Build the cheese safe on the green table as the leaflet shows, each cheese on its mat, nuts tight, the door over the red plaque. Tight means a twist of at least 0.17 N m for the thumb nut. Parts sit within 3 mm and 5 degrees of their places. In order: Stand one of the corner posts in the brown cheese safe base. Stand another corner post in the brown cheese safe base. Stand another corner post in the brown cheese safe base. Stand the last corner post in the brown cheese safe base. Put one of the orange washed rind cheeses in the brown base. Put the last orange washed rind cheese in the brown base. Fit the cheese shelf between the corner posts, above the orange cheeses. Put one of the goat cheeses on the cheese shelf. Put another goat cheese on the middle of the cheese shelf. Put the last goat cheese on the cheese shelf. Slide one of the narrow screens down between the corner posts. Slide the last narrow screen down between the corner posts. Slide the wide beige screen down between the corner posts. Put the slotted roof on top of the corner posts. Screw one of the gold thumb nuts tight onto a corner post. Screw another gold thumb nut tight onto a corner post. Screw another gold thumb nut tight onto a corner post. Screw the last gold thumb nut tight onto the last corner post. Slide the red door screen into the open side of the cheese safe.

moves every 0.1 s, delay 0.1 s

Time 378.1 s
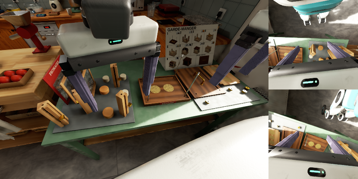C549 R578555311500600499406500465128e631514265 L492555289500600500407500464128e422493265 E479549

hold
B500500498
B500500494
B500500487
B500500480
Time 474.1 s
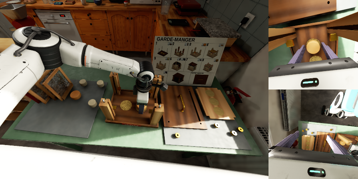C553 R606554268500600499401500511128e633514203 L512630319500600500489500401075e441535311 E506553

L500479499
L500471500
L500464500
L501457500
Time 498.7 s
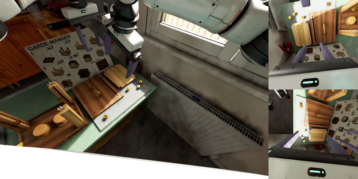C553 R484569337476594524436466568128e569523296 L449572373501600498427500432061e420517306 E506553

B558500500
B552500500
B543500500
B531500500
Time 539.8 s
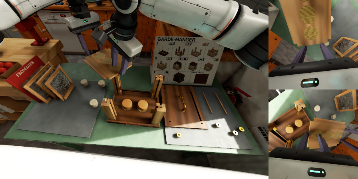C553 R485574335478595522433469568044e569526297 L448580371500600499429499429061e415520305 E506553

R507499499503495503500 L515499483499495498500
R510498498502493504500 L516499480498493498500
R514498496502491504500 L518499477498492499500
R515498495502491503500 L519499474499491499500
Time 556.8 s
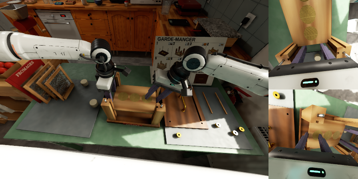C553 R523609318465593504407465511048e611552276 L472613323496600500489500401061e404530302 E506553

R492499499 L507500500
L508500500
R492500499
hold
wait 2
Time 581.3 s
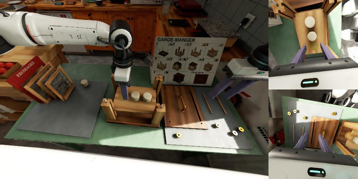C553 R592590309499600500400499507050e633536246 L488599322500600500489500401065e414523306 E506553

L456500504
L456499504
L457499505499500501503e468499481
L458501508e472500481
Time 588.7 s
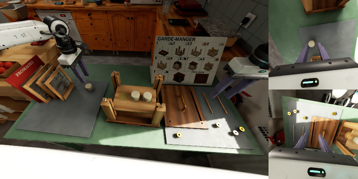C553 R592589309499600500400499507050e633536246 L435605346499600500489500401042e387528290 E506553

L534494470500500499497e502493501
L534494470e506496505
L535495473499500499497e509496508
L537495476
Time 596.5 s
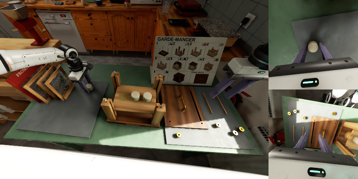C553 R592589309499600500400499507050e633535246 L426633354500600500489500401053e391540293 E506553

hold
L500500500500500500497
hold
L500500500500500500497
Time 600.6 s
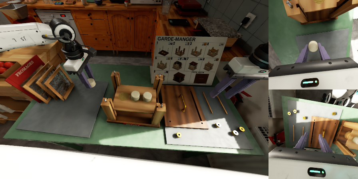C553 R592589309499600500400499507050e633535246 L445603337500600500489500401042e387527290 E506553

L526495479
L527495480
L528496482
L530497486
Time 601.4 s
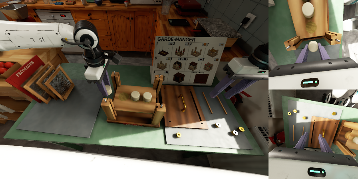C553 R592589309500600500400500507050e633535246 L471601324499600500489500401042e401524299 E506553

L534500495
L531503497
L526506498
L517510499
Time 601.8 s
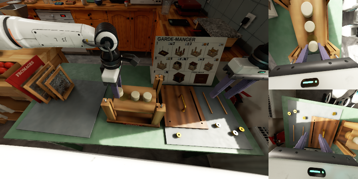C553 R592589309499600500400500507050e633535246 L485602322499600500489500401042e412524305 E506553

L509513500
L503511501
L500507501
L500503500
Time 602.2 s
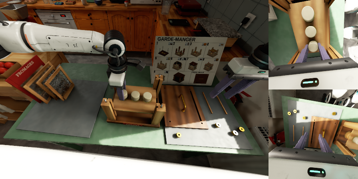C553 R592589309499600500400499507050e633535246 L487607322500600500489500401042e414527306 E506553

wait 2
L500500500
L500501500
L500503500
L499503500
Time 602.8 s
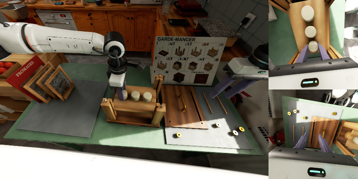C553 R592589309499600500400499507050e633535246 L487607322500600500489500401042e414527306 E506553

L499503500
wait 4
L499501500500500500519
L499499500
hold
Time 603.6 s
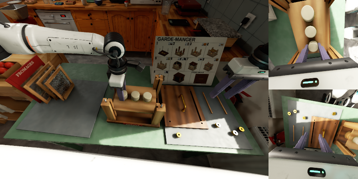C553 R592589309499600500400499507050e633535246 L487607322500600500489500401043e414527306 E506553

hold
hold
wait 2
L500497500
L499493500
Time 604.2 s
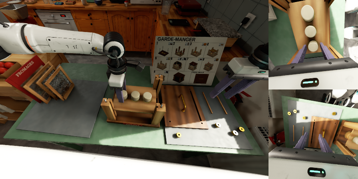C553 R592589309499600500400499507050e633535246 L487607322500600500489500401061e414527306 E506553

L498486501e499490498
L496481501
L488477501
L480477501
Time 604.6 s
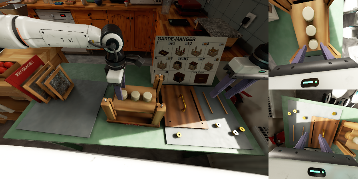C553 R592589309499600500400499507050e633535246 L485600322500600500489500401061e411522304 E506553

L470482502
L463486503
L460488504499499501500
L459489505499498501503
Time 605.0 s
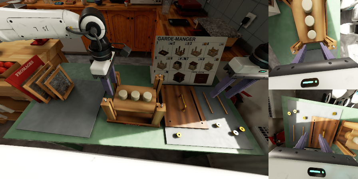C553 R592589309499600500400499507050e633535246 L471592323500600500489500401061e398520297 E506553

L459491507500495501500e472498479
L459492508500491500496e475498479
L463494508500487500500
L468496508500484501493
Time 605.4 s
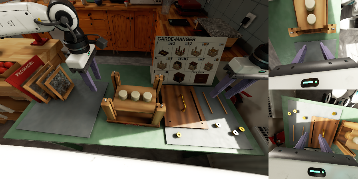C553 R592589309499600500400499507050e633535246 L453588327501600500500500400064e387521288 E506553

L473498508500484501500
L475498508500483501497
L476499508500483501500
L476499508500483500497
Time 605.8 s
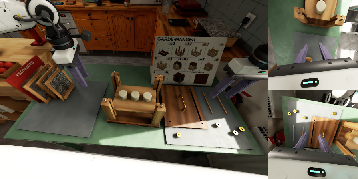C553 R592589309499600500400499507050e633535246 L442587330500600500525500403051e382522283 E506553

L477499508500483500500
L477499508500483500500
L477499508500484501500
L477499508500484501495
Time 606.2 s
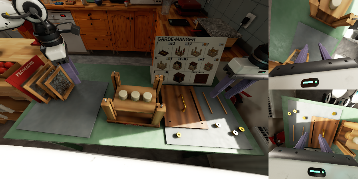C553 R592589309499600500400499507050e633535246 L431587334500600499549499413048e379523280 E506553

L477499508500483500500
L476498509500483500497e495498493
L476498508500483500500
L477499508501483500497
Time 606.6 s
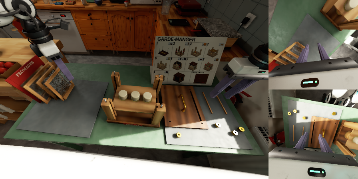C553 R592590309499600500400499507050e633535246 L421587338501600499569499428040e377524277 E506553

L477500507500484501500
L477500508500484501500
L476500509500483500500
L476499508500483500495
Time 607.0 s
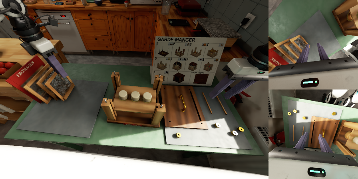C553 R592590309499600500400499507050e633536246 L411587342500600499585499448037e375525275 E506553

L476499508500484501500
L477499508501484501497
L478499509501483500500
L478500508500484500500
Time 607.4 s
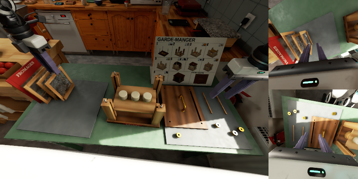C553 R592590309499600500400499507050e633536246 L400586345501600500596499472029e375525275 E506553

L483506506500488501500
L489511504500491501500
L494511502
L498508501500499500503
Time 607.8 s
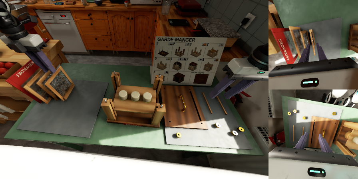C553 R592590309499600500400499507050e633536246 L394589348500600499599500489029e375526275 E506553

L500504500
hold
hold
L500500500500500500503
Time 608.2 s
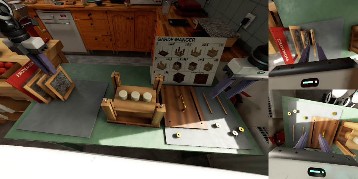C553 R592590309499600500400499507050e633536246 L394591348500600499599499489032e375526275 E506553

L500500500500500500495
hold
hold
hold
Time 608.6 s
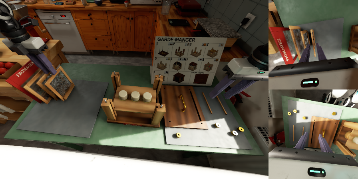C553 R592590309499600500400499507050e633536246 L394591348500600499599500489027e375526275 E506553

hold
L500503500
L500506501
L500510501
L500513500
L500515500
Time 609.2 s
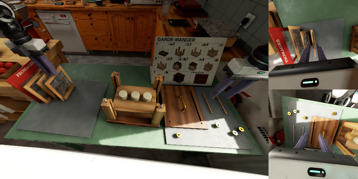C553 R592590309499600500400499507050e633536246 L394594348500600499599500489027e375528275 E506553

L500515500
L500515501e500500499
L500514500
L501510501
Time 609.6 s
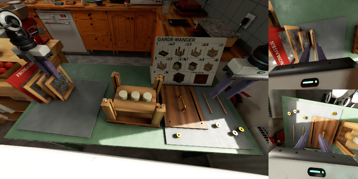C553 R592590309499600500400499507050e633536246 L394601348500600499599500489027e375528276 E506553

L500507500
hold
hold
hold
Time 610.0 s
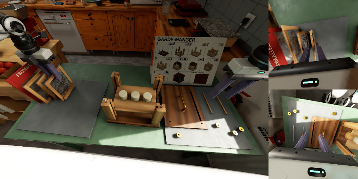C553 R592589309499600500400499507050e633536246 L394603348500600499599500489027e375529276 E506553

L500500500500500500472
hold
hold
hold
hold
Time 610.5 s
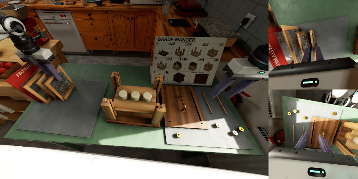C553 R592590309499600500400499507050e633536246 L394603348500600499599500489005e375529276 E506553

hold
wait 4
L500497500
L500494500
L501488501
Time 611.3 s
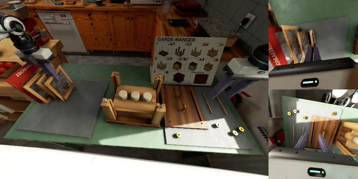C553 R592590309499600500400499507050e633536246 L394602348500600499599500489005e375529276 E506553

L501482501
L504476500
L509473498
L518472495
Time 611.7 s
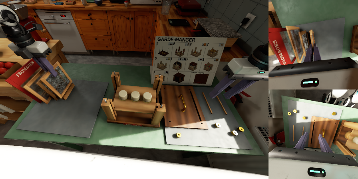C553 R592590309499600500400499507050e633536246 L396592348500600500599499489005e375526275 E506553

L526474492
L531476491
L532477491
L533477490
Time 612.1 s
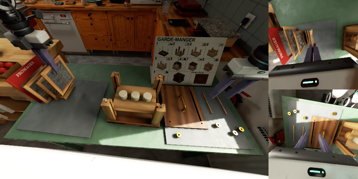C553 R592590309499600500400499507050e633536246 L408581344500600500599500489005e376523276 E506553

L535476489e506487505
L534476489500499500500
L534476491
L535476490
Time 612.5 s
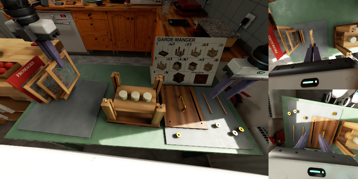C553 R592590309499600500400499507050e633536246 L423571340500600500599500490005e380518279 E506553

L536477489
L537477489
L537478490
L536479491e518483511
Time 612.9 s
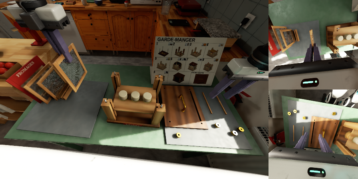C553 R592590309499600500400500507050e633536246 L439561335500600500599500490005e386512285 E506553

L536481492e520483510
L537483493e521485512
L538486493e522486513
L539490492
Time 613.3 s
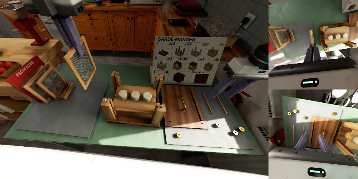C553 R592590309499600500400499507050e633536246 L456553331500600500599500490005e396505290 E506553

L539494491
L538498492
L538500494
L538500494
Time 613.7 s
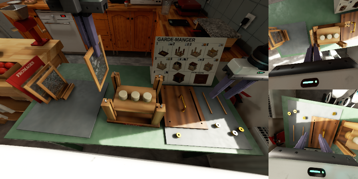C553 R592590309500600500400500507050e633536246 L473552328500600500599500490005e407501295 E506553

L538499494
L538499495
L538500495
L539501495e532493505
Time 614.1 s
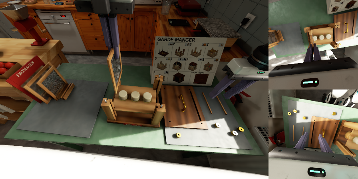C553 R592590309500600500400500507050e633536246 L489552325500600500599500490005e420498299 E506553

L540500494
L539499493
L539499493
L539500493
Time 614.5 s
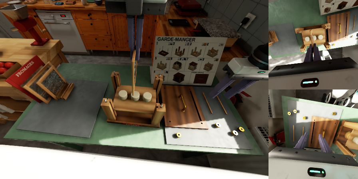C553 R592589309500600500400500507050e633535246 L507551322500600500599500490005e436496301 E506553

L538501493
L537501494
L536500495
L533501495
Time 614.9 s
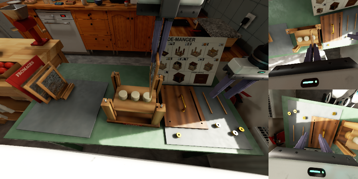C553 R592589309500600500400500507050e633535246 L523551319500600499599500490005e452496300 E506553

L527504496
L517509498
L507513499
L501512499
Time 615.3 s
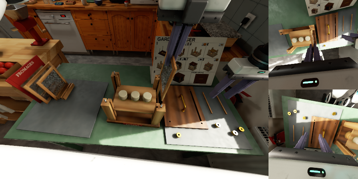C553 R592589309499600500400499507050e633535246 L531555318500600500599500490005e459498299 E506553

L499508500
hold
hold
L500500500
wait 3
L499501499
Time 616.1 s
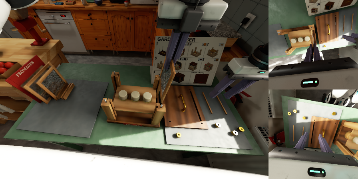C553 R592589309499600500400499507050e633535246 L531557318500600500599500490005e458499300 E506553

L499502499
L499503499499501500500
L499503499
hold
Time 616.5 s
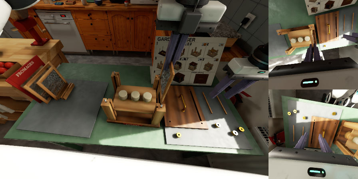C553 R592589309499600500400499507050e633535246 L531558317500600499599500489005e458499300 E506553

L499500500
L499500500
hold
hold
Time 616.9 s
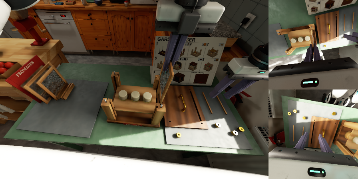C553 R592589309499600500400499507050e633535246 L530558317500600499599500489005e457499300 E506553

hold
hold
hold
L501501499
hold
L501501500
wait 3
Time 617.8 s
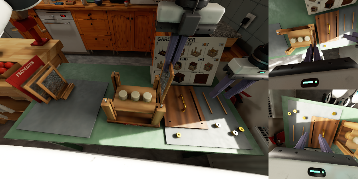C553 R592589309499600500400499507050e633535246 L531559317500600499599500489005e458499300 E506553

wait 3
L500501500
hold
L500502500
L500502500
L500503501
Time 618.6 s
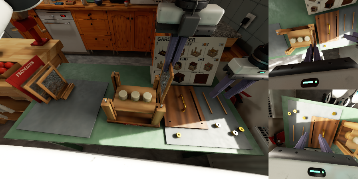C553 R592589309499600500400499507050e633535246 L531560317500600499599500489005e458500300 E506553

L500503501
L500502500
hold
L500500500
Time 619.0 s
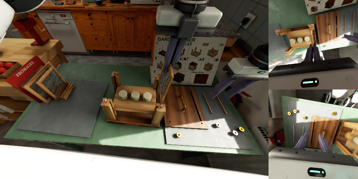C553 R592589309499600500400499507050e633535246 L531561317500600499599500489005e458500301 E506553

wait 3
L500501499
L500503499
L500506500
L500509500500500499500
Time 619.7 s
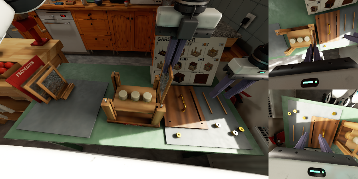C553 R592589309499600500400499507050e633535246 L531562317500600499599500489005e458501301 E506553

L500511500
L500513499
L501514499
L501514500
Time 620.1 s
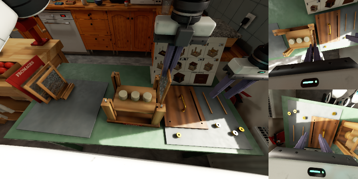C553 R592589309499600500400499507050e633535246 L531567317501600499599499489005e457503302 E506553

L500514500
L500514500
L500514500
L500513500
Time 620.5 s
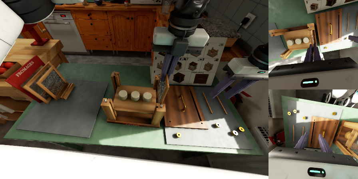C553 R592589309499600500400499507050e633535246 L531573317501600499599499489005e456506304 E506553

L500512500
L500509500
L500506500
L499505500
